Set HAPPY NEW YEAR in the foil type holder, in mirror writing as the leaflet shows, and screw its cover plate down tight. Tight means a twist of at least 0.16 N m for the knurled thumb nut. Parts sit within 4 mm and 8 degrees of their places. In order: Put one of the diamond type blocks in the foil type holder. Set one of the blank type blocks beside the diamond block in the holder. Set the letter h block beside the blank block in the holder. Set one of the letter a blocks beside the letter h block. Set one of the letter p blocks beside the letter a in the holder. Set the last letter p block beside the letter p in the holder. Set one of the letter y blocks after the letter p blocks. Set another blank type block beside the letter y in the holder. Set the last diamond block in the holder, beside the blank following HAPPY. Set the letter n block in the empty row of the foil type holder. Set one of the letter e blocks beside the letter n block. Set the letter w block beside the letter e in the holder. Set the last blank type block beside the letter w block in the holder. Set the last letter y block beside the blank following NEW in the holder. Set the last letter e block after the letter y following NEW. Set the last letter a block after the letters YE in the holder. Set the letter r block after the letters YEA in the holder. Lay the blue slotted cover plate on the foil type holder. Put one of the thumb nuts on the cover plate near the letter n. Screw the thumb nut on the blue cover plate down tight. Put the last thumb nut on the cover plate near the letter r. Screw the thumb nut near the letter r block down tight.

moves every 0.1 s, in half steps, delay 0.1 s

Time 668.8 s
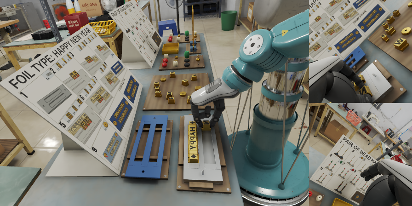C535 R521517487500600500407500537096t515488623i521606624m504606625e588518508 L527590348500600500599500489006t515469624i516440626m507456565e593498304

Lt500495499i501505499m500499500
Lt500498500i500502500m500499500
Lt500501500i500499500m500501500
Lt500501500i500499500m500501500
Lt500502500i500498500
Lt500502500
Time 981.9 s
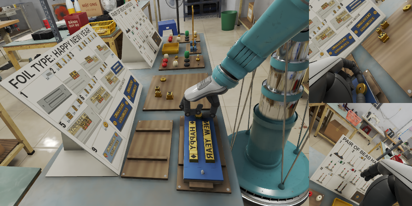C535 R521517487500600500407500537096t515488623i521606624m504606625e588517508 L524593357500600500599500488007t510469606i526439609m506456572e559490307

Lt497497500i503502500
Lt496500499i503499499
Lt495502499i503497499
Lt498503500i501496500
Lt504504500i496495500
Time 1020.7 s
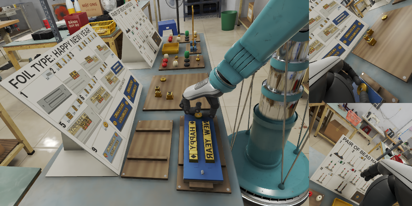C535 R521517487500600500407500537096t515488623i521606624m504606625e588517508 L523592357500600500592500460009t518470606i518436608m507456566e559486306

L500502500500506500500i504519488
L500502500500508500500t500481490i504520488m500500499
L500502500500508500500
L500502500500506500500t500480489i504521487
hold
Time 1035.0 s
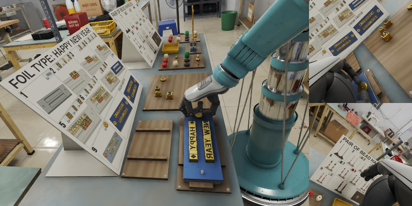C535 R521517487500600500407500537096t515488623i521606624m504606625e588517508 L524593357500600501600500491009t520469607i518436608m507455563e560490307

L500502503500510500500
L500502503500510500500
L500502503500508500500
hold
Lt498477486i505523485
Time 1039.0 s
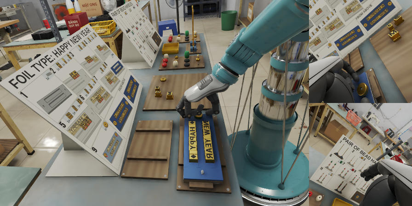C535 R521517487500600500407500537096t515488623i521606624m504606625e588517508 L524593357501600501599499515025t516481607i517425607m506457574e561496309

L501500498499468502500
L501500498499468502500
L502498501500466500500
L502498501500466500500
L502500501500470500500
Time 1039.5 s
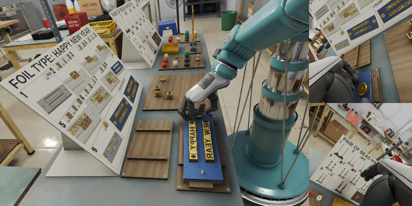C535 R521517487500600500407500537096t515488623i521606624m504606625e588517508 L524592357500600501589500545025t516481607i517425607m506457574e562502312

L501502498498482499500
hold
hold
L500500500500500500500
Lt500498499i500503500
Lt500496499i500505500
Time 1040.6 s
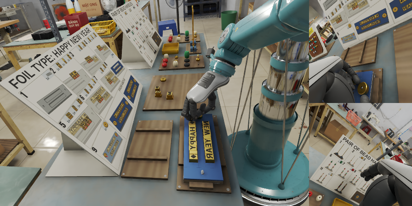C535 R521517487500600500407500537096t515488623i521606624m504606625e588517508 L524593357500600500584500555016t517476607i517433607m506457574e563503313

Lt500496500
Li500501500
Lt501496499i500499499
hold
Lt500497500
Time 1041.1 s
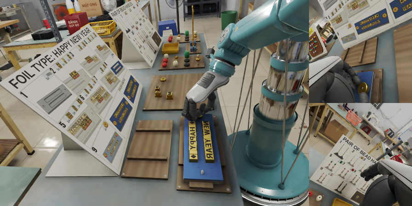C535 R521517487500600500407500537096t515488623i521606624m504606625e588517508 L524593357500600500584500555010t518471606i517435608m506457574e563503313

Lt500497500
hold
L500500500t500499499i500504499
Li501504499m500500499
Lt500498499m500500498
Lm500500498
Li500504499
Lm500500499
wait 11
L500500500
hold
hold
hold
hold
hold
hold
hold
hold
hold
hold
L500500500500504500500
L500500500500508500500
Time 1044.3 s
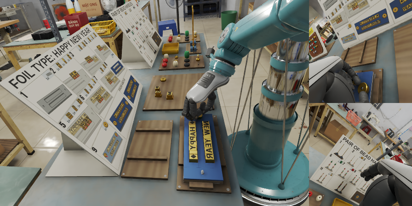C535 R521517487500600500407500537096t515488623i521606624m504606625e588517508 L524592357500600500584500554009t518469606i518436608m506457571e563503313

L500500500500508500500
L500500500500508500500
L500500500500508500500
L500500500500508500500t500496498i501505498m500500499
L500502500500508500500t500495498
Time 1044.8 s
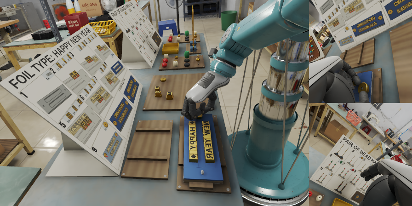C535 R521517487500600500407500537096t515488623i521606624m504606625e588517508 L524592357500600500588500548009t518469606i518436608m506457571e563502312

L499502502500508500500t500494498i501506498
L499500502500508500500t500494497m500500499
L499500502500508500500t499493497i501507497
L500502500500508500500
L500502500500510500500t499492496i501508496m500500499
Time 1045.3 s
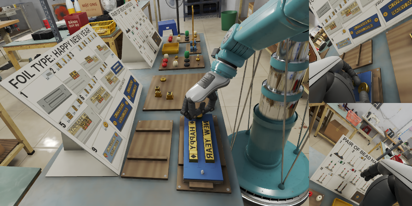C535 R521517487500600500407500537096t515488623i521606624m504606625e588517508 L524592357500600500591500541008t519469607i518436608m506457570e562500311

L500502500500510500500
L499502502500508500500t500491496i502509496
L499502502500508500500
L499502502500508500500t499490495i502510495m500500499
L499502502500508500500
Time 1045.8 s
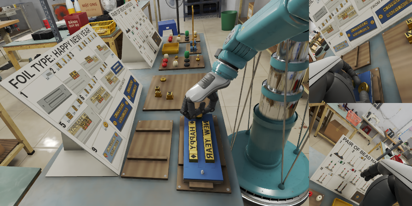C535 R521517487500600500407500537096t515488623i521606624m504606625e588517508 L524592357500600500594500534008t519469606i518436608m506457569e562499310

L500502503501508498500t499488495i502511495
hold
L500502503500504500500t499487494i503512494m500500499
L500502503500504500500
L499502502500504500500t499487493i503514493
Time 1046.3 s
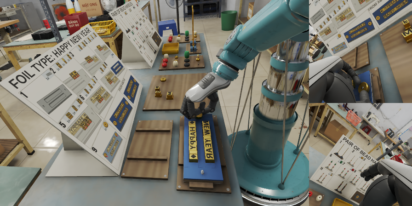C535 R521517487500600500407500537096t515488623i521606624m504606625e588517508 L524592357500600500595500531008t520469607i518436608m506457567e562498310

L499502504500504500500
L499502504500504500500t498485492m500499499
Li502515492
L500502503501504498500
L499502502500504500500t499484491i503516491m500500499
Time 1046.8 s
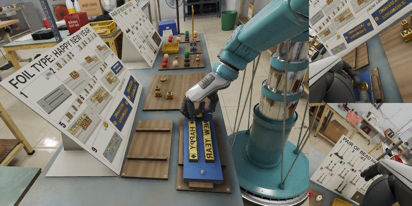C535 R521517487500600500407500537096t515488623i521606624m504606625e588517508 L524592357500600500596500528009t519469607i518436608m506456566e562497310

L499502502500504500500
L500502503500504500500t499483491i504517491
L500502503500504500500
L499502504t499482490i501518490m500500499
L500502503501504498500t501481489
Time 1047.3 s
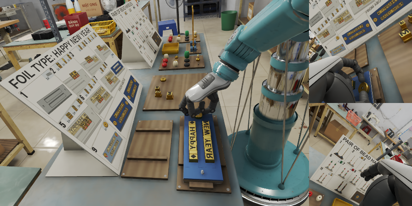C535 R521517487500600500407500537096t515488623i521606624m504606625e588517508 L524592357500600500597500526007t518469607i529438608m506456566e562497309

L500502500500504500500
L501502496500504500500t504480488i495518489
hold
L499502494498504499500t506480488i497520488m500500499
L500502493498506499500t507479487i499521487
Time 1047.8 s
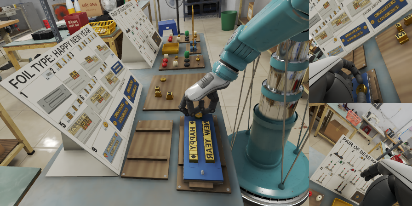C535 R521517487500600500407500537096t515488623i521606624m504606625e588517508 L524592358500600501597500523008t513468607i522436608m506456565e562497309

L502502491497506500500
L502502491497504500500t508478486i502522486m500499499
hold
Lt508477485i503522485
hold
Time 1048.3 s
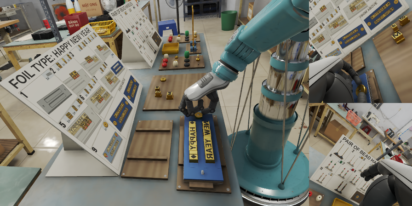C535 R521517487500600500407500537096t515488623i521606624m504606625e588517508 L524592358500600500598500517009t515469607i518435609m506455563e562496309

hold
L502502491t502487494i502513494
Lt498500500i501500500
Lt497501500i500499500
L503502492500498500500t497502500i500498500
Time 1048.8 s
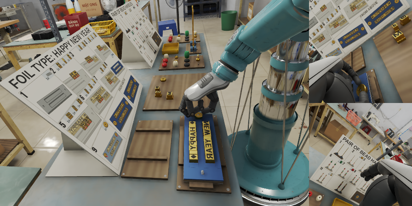C535 R521517487500600500407500537096t515488623i521606624m504606625e588517508 L524592357500600500598500518010t516470607i518435609m506455563e562496309

Lt499503500i500497500
Lt500503500i500497500
L499500502t500508500i499492500m500501504
Lt500510501i498492499m500500506
Lt501508501i499494499m500500506
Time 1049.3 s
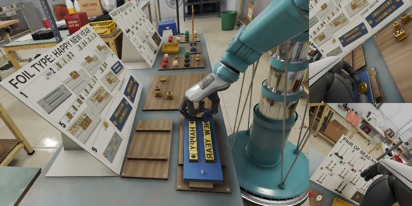C535 R521517487500600500407500537096t515488623i521606624m504606625e588517508 L524592357500600500598500519019t515476607i517429609m506455565e562496309

Lt501503499m500500506
Lm500501505
Lt500500499
hold
Lm500500501
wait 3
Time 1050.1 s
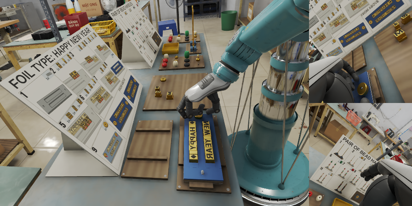C535 R521517487500600500407500537096t515488623i521606624m504606625e588517508 L524592357500600500598500519026t516481606i516425608m506456574e562496309

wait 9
L500500500500506500500
L500500500500512500500
L498500499500514500500
L498500499500514500500
L498500499500512500500
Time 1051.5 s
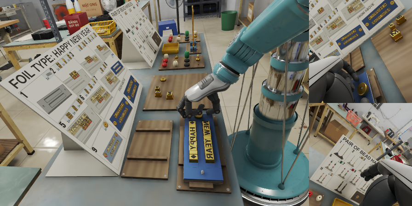C535 R521517487500600500407500537096t515488623i521606624m504606625e588517508 L524592357500600500600500509026t516481606i516425608m506456574e562494308

L500500500500512500500
L500500500500514500500
L500500500500514500500
L500500500500514500500
L500500500500514500500
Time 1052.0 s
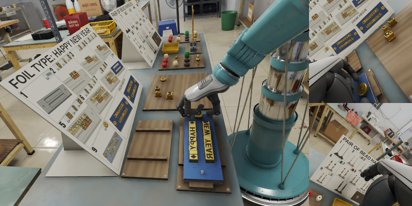C535 R521517487500600500407500537096t515488623i521606624m504606625e588517508 L524592357500600500600500498026t516481606i516425608m506456574e561492307

L501500498500514500500
L501500498500512500500
L500500500500508500500
hold
hold
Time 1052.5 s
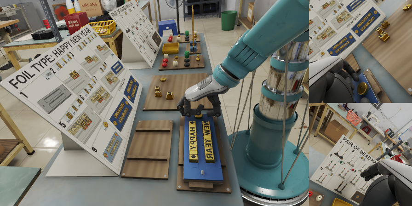C535 R521517487500600500407500537096t515488623i521606624m504606625e588517508 L524592357500600500599500488026t516481606i516425608m506456574e561490307

Lt501498500i500503500
Lt501496500i500505500
Li501505500
Lt500497500i500505500
Li501505500
Li500505500
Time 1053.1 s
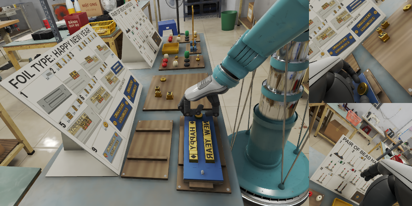C535 R521517487500600500407500537096t515488623i521606624m504606625e588517508 L524592357500600500599500488019t517477606i517431608m506456574e561490307

Lt501497500i501505500
Lt501496500i501505500
Lt501496500i500501500
Lt500496500
Lt500497500i500499499
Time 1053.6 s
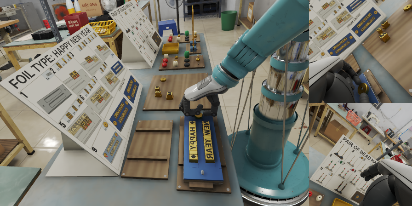C535 R521517487500600500407500537096t515488623i521606624m504606625e588517508 L524592357500600500599500488012t518472606i518435608m506456574e561490307

Lt500497500
Lt500497500
Lt500497500
Lt500497500
Lt500498499i500504499
Lm500500498
hold
Lt501497498i501504499m500500498
Lt501496498i501505498m500500498
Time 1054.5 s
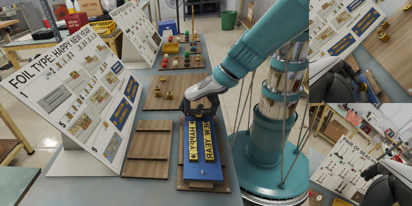C535 R521517487500600500407500537096t515488623i521606624m504606625e588517508 L524592357500600500599500488009t517469607i518435608m506456572e561490307

Lt501495498
Li501506498m500500498
Lt501494497
Lt501493497i501507497
Li501508497m500500499
Lt501492496
hold
Lt501490496i502509496m500500499
hold
Lt501489495i502510495
hold
Lt501488494i502512495m500500499
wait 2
Lt501487493i502513493m500500499
hold
L500500500t501486493i502514493
Lt501485492
hold
Lt501484491i502515492m500500499
hold
Lt501483491i502516491
hold
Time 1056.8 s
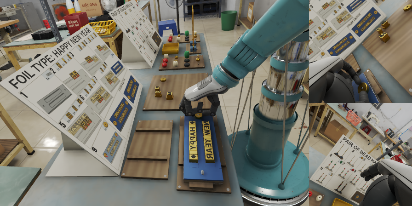C535 R521517487500600500407500537096t515488623i521606624m504606625e588517508 L524592357500600500599500488008t517469607i517435608m506456566e561490306

Lt502482490i503517491m500500499
hold
Lt503481489i504518490
hold
Lt502480488i504519489m500499499
L500500500500502500500
L500500500500506500500t502479487i504520488
L500500500500508500500
L500500500500508500500t502478487i504521488m500500499
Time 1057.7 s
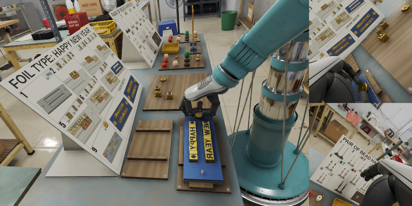C535 R521517487500600500407500537096t515488623i521606624m504606625e588517508 L524592357500600500599500485009t518469607i518435608m506455564e561490306

L500500500500508500500
L500500500500508500500t502477486i504522487
L500500500500508500500
L500500500500508500500
L500500500500508500500
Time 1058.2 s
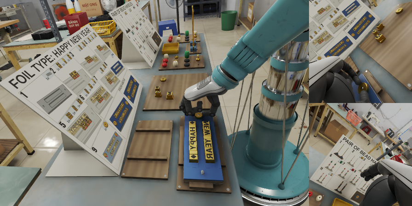C535 R521517487500600500407500537096t515488623i521606624m504606625e588517508 L524592357500600500598500478009t519469607i518436608m506455563e561489306

L500500500500508500500
L502502501500510500500
L500502503500510500500
hold
L502502501501504498500
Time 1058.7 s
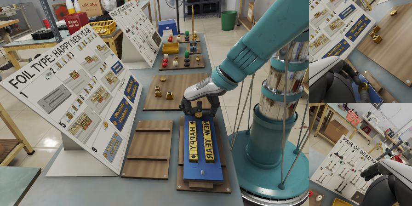C535 R521517487500600500407500537096t515488623i521606624m504606625e588517508 L523592357500600500596500471009t520469607i518436608m506455563e561488306

hold
L500502503500504500500
hold
L500502503500504500500
hold
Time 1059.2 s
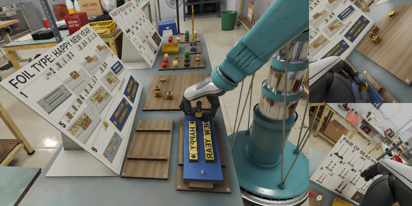C535 R521517487500600500407500537096t515488623i521606624m504606625e588517508 L523592357500600500595500469009t520469607i518436608m506455563e561487306

L502500501500504500500t499477485i505522486m500500499
hold
L500502503500504500500
L500500503500504500500
L500500503500504500500
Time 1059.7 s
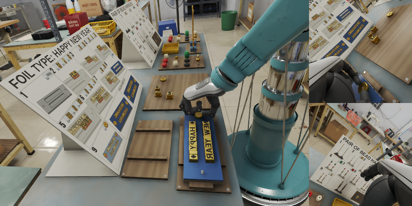C535 R521517487500600500407500537096t515488623i521606624m504606625e588517508 L523592357500600500594500467009t520469607i517436608m506455562e560487305

L500502503500504500500
L502502501500504500500
L502502501501504498500
L500502503501504498500
L500502503500504500500
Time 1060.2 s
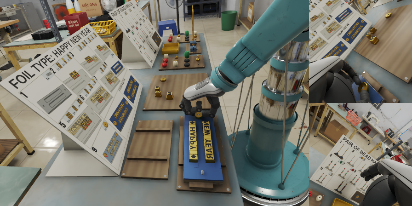C535 R521517487500600500407500537096t515488623i521606624m504606625e588517508 L523592357501600500594500465009t520469607i517436608m506455562e560487305

L500500503500504500500
L500502503500504500500
L500502503500504500500
L502502501500504500500
L500502503500504500500
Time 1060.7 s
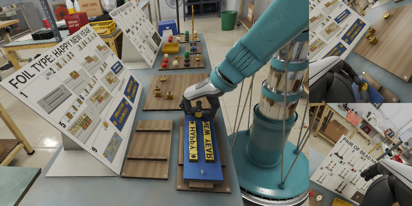C535 R521517487500600500407500537096t515488623i521606624m504606625e588517508 L523592357500600500593500463009t520469607i517436608m506455562e560487305

L500502503500504500500t498477485i505522485
L500502503500504500500
L502502501500504500500
L500502500500504500500
L500502500500504500500
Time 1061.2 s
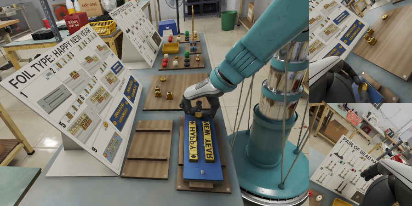C535 R521517487500600500407500537096t515488623i521606624m504606625e588517508 L523592357500600500592500460009t519469607i517436608m506455562e560486305

L500500500500500500500
hold
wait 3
Lt498485492i503515492
Lt500497499i501503499
Lt500501500i500499500
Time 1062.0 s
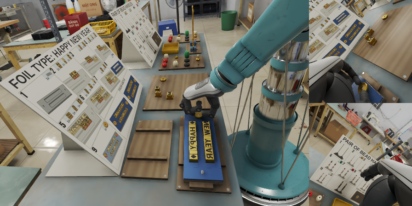C535 R521517487500600500407500537096t515488623i521606624m504606625e588517508 L523592357500600500592500461009t519469607i517436608m506455562e560486305

Lt500502500i500498500
Lt500503500i500497500
Lt499504500i499497500m500500501
Lt498508500i499493500m500501505
Lt498510499i499492499m500501506
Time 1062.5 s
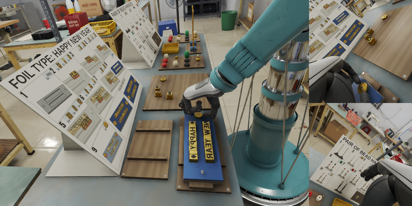C535 R521517487500600500407500537096t515488623i521606624m504606625e588517508 L524592357500600500592500460014t519472607i517432608m506455563e560486305

Lm500500506
Lm500500506
Lt499501500m500500505
hold
Lm500500502
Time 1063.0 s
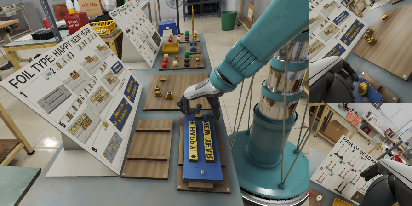C535 R521517487500600500407500537096t515488623i521606624m504606625e588517508 L523592357500600500592500460026t517481606i516425607m506456573e560486305

hold
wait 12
L500500500500494500500
L500500500500488500500
L502500501500486500500
L502500501500486500500
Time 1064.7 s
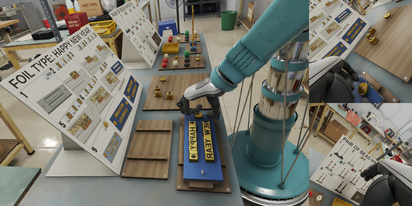C535 R521517487500600500407500537096t515488623i521606624m504606625e588517508 L523592357500600500594500465026t516481607i516425607m506456574e560487305

L500500500500486500500
L500500500500486500500
L500500500500486500500
L500500500500486500500
L500500500500486500500
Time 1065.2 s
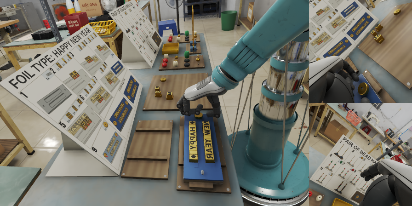C535 R521517487500600500407500537096t515488623i521606624m504606625e588517508 L524592357500600500598500479026t516481607i516425607m506456574e561489306

L500500500500488500500
L500500500500488500500
L500500500500488500500
L500500500500492500500
hold
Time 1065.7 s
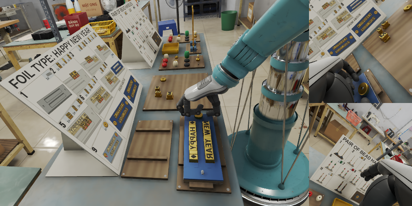C535 R521517487500600500407500537096t515488623i521606624m504606625e588517508 L524592357500600500599500489026t516481607i516425607m506456574e561490306

hold
Lt500499500i500501500
Lt500496499i500504499m500500499
L500502500t500499500i500500501m500500501
Lt500497500i500503500m500500499
L500504500t500501500m500500501
L499504502i500501500
